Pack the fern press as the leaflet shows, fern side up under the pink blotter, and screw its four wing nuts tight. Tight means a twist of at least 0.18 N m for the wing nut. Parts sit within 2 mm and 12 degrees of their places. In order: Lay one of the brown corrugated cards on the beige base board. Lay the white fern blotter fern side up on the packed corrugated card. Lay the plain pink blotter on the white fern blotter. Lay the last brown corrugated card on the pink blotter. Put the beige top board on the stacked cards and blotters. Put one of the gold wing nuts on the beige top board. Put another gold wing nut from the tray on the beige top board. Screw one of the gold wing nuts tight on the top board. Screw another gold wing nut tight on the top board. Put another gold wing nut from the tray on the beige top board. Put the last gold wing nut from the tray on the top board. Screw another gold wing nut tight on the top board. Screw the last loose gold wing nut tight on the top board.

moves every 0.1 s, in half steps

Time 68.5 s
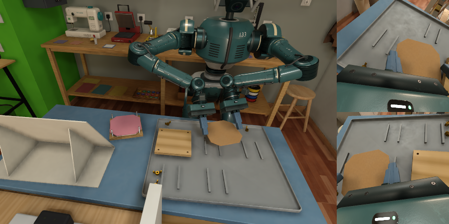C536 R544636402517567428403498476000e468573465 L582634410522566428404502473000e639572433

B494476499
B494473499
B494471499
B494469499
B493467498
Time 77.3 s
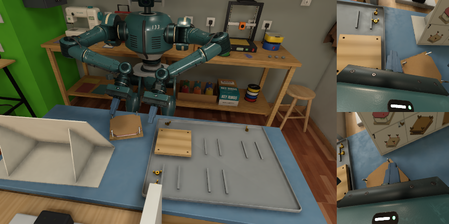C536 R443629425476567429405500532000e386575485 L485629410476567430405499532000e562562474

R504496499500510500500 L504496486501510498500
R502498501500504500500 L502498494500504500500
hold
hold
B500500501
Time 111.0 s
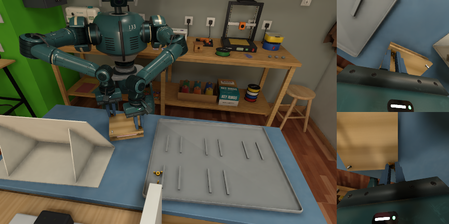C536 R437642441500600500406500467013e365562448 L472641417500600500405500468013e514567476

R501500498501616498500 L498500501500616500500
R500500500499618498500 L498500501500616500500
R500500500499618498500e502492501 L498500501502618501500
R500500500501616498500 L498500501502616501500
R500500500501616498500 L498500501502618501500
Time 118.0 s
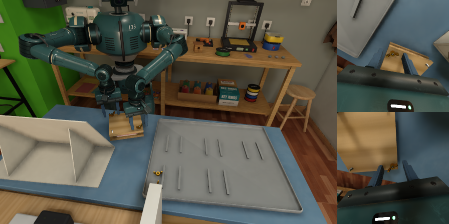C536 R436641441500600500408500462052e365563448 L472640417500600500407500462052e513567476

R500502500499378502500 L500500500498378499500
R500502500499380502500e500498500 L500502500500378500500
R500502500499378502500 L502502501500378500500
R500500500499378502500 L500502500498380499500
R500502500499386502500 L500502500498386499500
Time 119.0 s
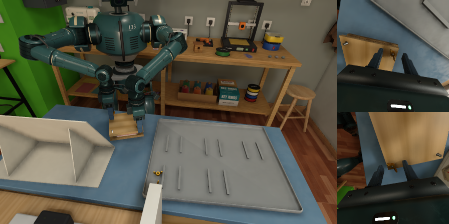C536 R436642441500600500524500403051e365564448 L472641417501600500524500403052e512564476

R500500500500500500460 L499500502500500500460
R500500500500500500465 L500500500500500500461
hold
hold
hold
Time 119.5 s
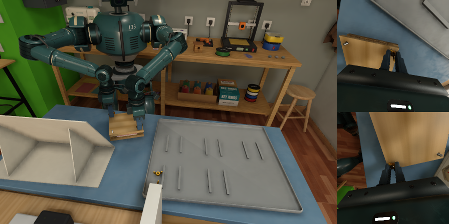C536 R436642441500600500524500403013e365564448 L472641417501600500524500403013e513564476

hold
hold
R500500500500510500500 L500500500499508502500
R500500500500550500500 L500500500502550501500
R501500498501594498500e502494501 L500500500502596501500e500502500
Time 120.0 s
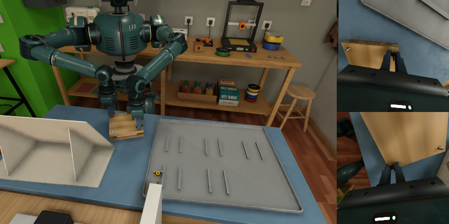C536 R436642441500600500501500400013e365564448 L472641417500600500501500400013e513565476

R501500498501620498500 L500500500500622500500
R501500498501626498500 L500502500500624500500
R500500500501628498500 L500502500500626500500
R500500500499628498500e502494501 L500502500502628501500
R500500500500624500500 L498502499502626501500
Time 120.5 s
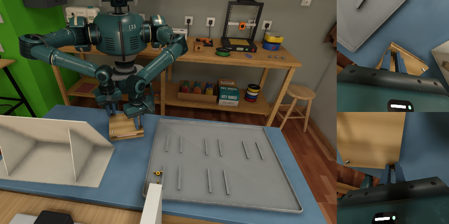C536 R436642441500600500416500446013e365563448 L472641417500600500416500445013e514566476

R500500500501626498500 L498502499500626500500
R500500500501626498500 L498502499500626500500
R500500500501624498500e500498500 L500502500500624500500
R500500500501626498500 L500502500502626501500
R500500500501628498500 L500502500502628501500
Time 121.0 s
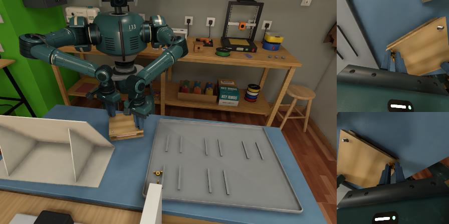C536 R437642441500600500421500561013e365563448 L472641417500600500421500561013e514569476

R500500500501626498500e506494500 L498502499502626501500
R500500500501616498539 L498502501502616501539
R500498500 L498500501
R500498500500504500500 L500498500500502500500
R500496500499442502500 L501496498498442501500
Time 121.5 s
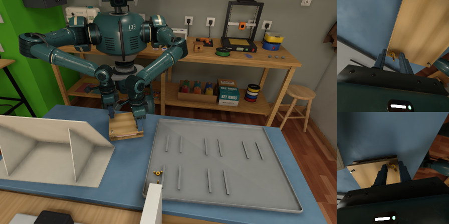C536 R436642441500600500463500593036e365562448 L471641417500600500463500593040e514570476

R500498500499402502500 L502496499498404501500
R500498500499384502500 L502498501500386500500e498488501
R500500500499380502500e500500500 L500498500500380500500
R500500500499378502500 L498500499500378500500
R500500500499378502500 L500498500500378500500
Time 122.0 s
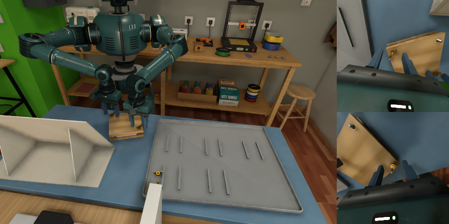C536 R437641441500600500401500515052e365562448 L472640417500600500401500516052e514567476

R500502500499378502500 L500502500500376500500
R501500498499380502500 L500500500498378499500
R500500500499378502500e502496501 L500500500498378499500
R500500500499376502500 L500500500500376500500
R500500500499378502500 L500500500500378500500
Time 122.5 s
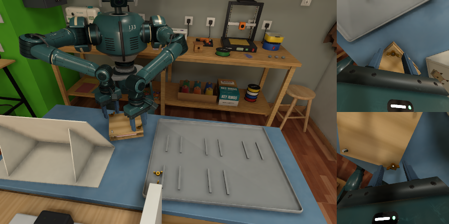C536 R437642441500600500441500419052e365563448 L472640417500600500441500419052e513566476

R500502500499380502500 L500500500500380500500
R500502500499380502500 L500502500500380500500
R500502500501386502500 L500504500500386500500
R500502500500424500500 L500502500500426500500
R500500500500470500500 L500500500500472500500
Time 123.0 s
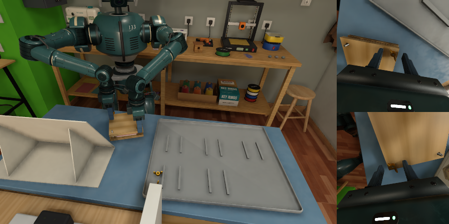C536 R437642441500600500521500402052e365565448 L472641417500600500521500402052e513564476

R500500500
Re506490500
hold
hold
R500500500500502500460 L500500500500500500460
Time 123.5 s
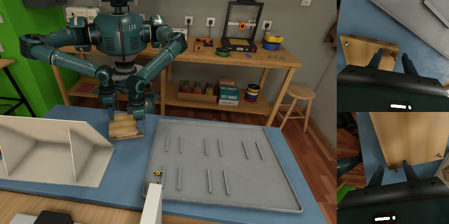C536 R437642441500600500524500403052e365563448 L472641417500600500524500403052e513564476

R500500500500502500460 L500500500500500500460
R500500500500500500462 L500500500500500500462
hold
hold
hold
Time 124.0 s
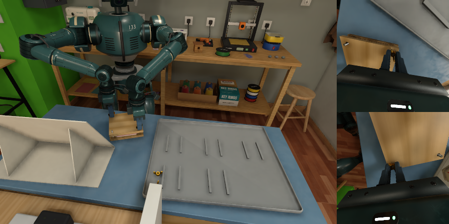C536 R437642441500600500524500403014e365563448 L472641417500600500524500403014e513564476

hold
hold
R498500499500508500500 L499502502500508500500
R498500499500550500500 L499502502500550500500
R500500500501596498500 L499502502500596500500
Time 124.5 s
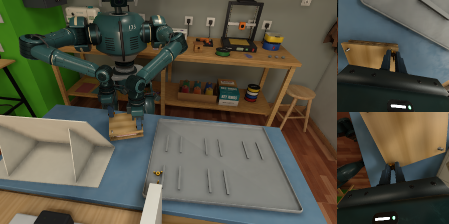C536 R436642441500600500501500400013e365563448 L472641417500600500501500400013e513564476

R500500500501620498500 L500502500500622500500
R500500500501624498500 L500502500502624501500
R500500500500626500500 L500502500502626501500
R500500500501626498500e504494501 L500502500500626500500e502502499
R500500500501626498500 L500502500500626500500
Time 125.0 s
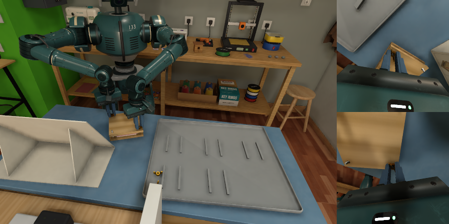C536 R436642440500600500411500455013e365564448 L472641417500600500411500455013e514567476

R502500501501626498500 L499502502500624500500
R502500501500626500500 L499502502500626500500
R502500501501626498500 L499502502502626501500
R502500501499626498500e502492501 L500502500502628501500
R500500500499626498500 L500502500502626501500
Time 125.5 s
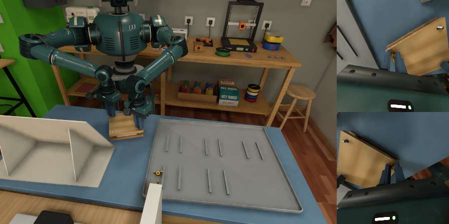C536 R436642441500600500421500561013e365563448 L472641417500600500421500561013e514569476

R502500501501626498500 L500502500500626500500
R502500499501616498539 L500502500500616500539
L500500500
R500498500500502500500 L500498500500502500500
R498496501500442500500 L500496500500442500500
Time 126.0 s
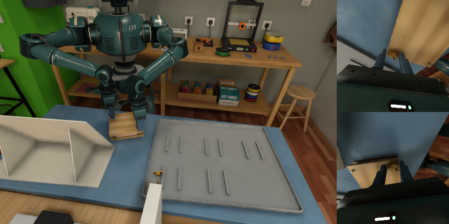C536 R437642441500600500463500593042e365563448 L472641417500600500463500593040e515570477

R498498499500404500500e496496501 L500496500500402500500
R500500500499384502500 L501498498498384499500
R502500501499378502500 L501498498498378499500
R500500500499378502500 L500500500500378500500e494490498
R498500499499380502500 L498500499500380500500
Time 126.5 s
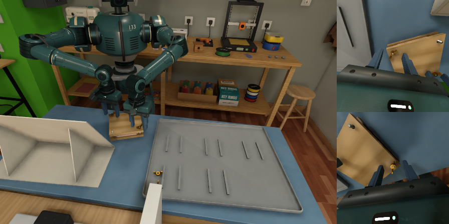C536 R437642441500600500401500515052e365563448 L472640417500600500401500515052e514568476

R500500500499378502500e500498500 L500500500500378500500
R500500500499378502500 L500498500498378499500
R500500500499378502500 L502500501498378499500
R500500500499378502500 L499502502500378500500
R500500500499378502500 L500502500500378500500
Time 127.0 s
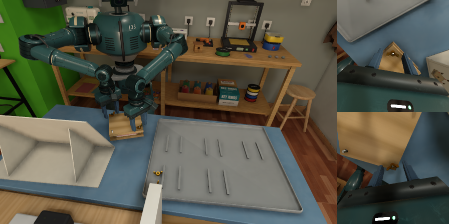C536 R437642441500600500440500420052e365564448 L472640417500600500440500420052e513566476

R500502500499378502500e500498500 L500502500498378499500
R500502500499376502500 L500502500498376499500
R500502500499386502500 L500500500500386500500
R500502500500428500500 L500500500500428500500
R500502500500470500500 L498500499500470500500
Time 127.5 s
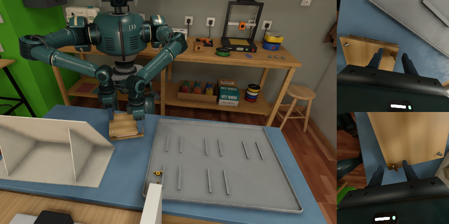C536 R436642441500600500523500403052e365564448 L472641417500600500523500403052e513564476

R500500500
hold
R500500500500502500460 L502502501500502500460
R500500500500502500460 L500500500500502500460
R500500500500500500465 L500500500500500500460
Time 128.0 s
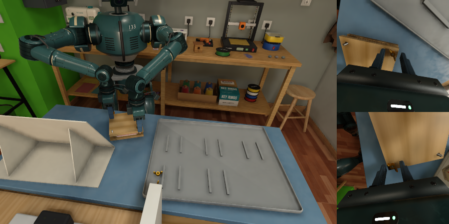C536 R436642441500600500524500403033e365564448 L472641417500600500524500403037e512564476

hold
hold
hold
hold
hold
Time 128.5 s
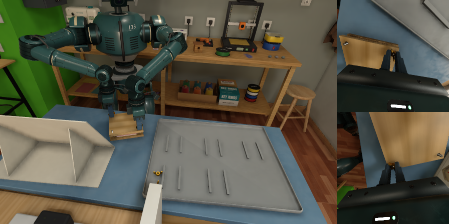C536 R436642441500600500524500403013e365564448 L472641417500600500524500403013e512564476

R501500498500508500500 L500500500500508500500
R501500498500550500500 L500500500500550500500
R501500498501596498500e500498500 L500502500500596500500
R500500500501620498500 L500502500502620501500
R500500500501626498500 L500502500502626501500
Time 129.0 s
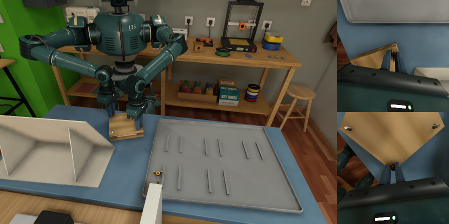C536 R436642441500600500458500409013e365564448 L472641417500600500458500409013e513566476

R500500500501626498500e502492501 L500502500500626500500
R500500500499626498500 L500502500500626500500
R500500500500626500500 L500502500500626500500
R500500500501626498500 L500502500502626501500
R501500498501626498500 L500502500502626501500e500504500
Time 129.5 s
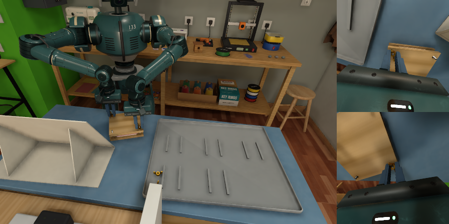C536 R436642441500600500401500487013e365563448 L472641417500600500401500487013e514568476

R501500498501628498500 L500502500502626501500
R500500500501628498497 L498502499500628500500
R500500500501626498500e502494501 L498502499500626500500
R500500500501624498500 L498502499502626501500
R500500500500614500539 L498502499502614501539
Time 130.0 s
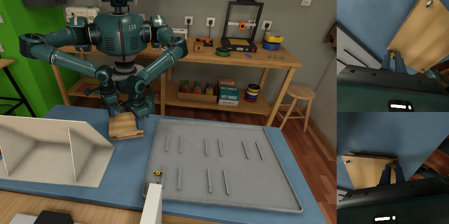C536 R436642441500600500454500589013e365563448 L472641417501600500454500589013e514570476

L498500499
R500498500500504500500 L500498500499504502500
R500498500500442500500 L500496500499444502500
R500498500500404500500 L500496500500404500500
R500498500499384502500 L500498500500382500500e494486498
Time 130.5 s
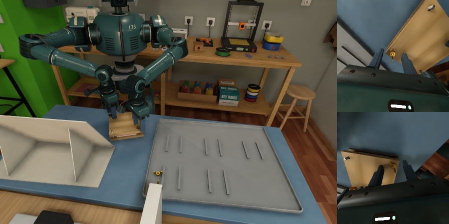C536 R437642441500600500439500579052e365563448 L472641417500600500439500579050e515570476

R500500500499378502500 L500498500498378499500
R500500500499376502500 L500500500498376499500
R500500500499378502500 L499502502500378500500
R500500500499378502500 L500500500500378500500
R500500500499378502500e502496501 L500498500500378500500
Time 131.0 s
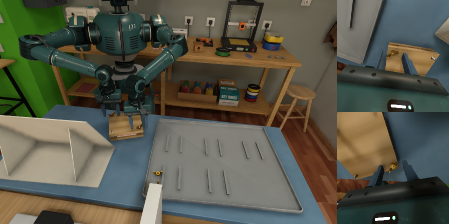C536 R437642441500600500401500483052e365564448 L472640417500600500401500483052e514567476

R500500500499378502500 L501500498498378499500
R500500500499378502500 L501500498498378499500
R500500500499378502500 L500500500500378500500
R500502500499376502500 L499502502500376500500e492486498
R500502500499378502500 L500504500500378500500
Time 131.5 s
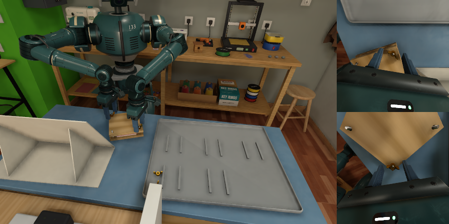C536 R436642441500600500469500405052e365564448 L472641417500600500470500405052e513565476

R500502500502384501500 L500502500500386500500
R500502500502428501500 L500502500500428500500
R500502500500472500500 L500500500500470500500
hold
R500500500500500500500
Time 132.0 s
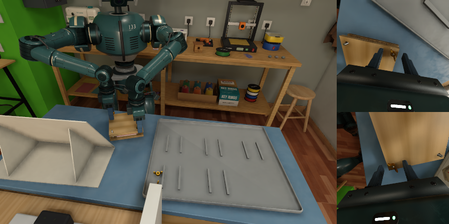C536 R436642441500600500524500403052e364565448 L472641417500600500524500403052e512564476

hold
hold
R500500500500500500460 L500500500500500500460
R500500500500500500460 L500500500500500500460
R500500500500500500462 L500500500500500500460
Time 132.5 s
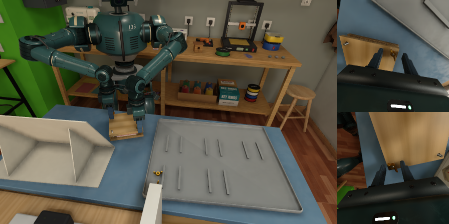C536 R436642441500600500524500403035e364565448 L472641417500600500524500403052e512564476

hold
hold
hold
L500500500500500500465
hold
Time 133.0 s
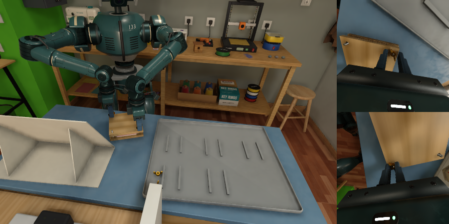C536 R436642441500600500524500403013e365565448 L472641417500600500524500403024e512564476

hold
hold
R500500500500508500500 L500500500500510500500
R500500500500550500500e502490501 L500500500500550500500
R500500500501596498500 L500500500500596500500
